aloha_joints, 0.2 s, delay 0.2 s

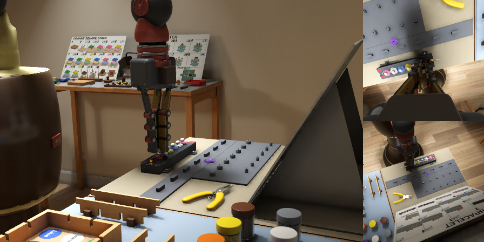R joints 23 17 42 94 0 28 9, 499 -200 57, -1 0 -100, -53 -85 0, 8. Torso joints 255. Camera 636 -1063 287, -9 97 -21, 100 9 -2
[0.404, 0.293, 0.725, 1.637, -0.003, 0.488, 0.154, 0.06, 0.255]

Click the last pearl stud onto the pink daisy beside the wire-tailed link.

[0.405, 0.287, 0.729, 1.646, -0.004, 0.481, 0.152, 0.00, 0.255]
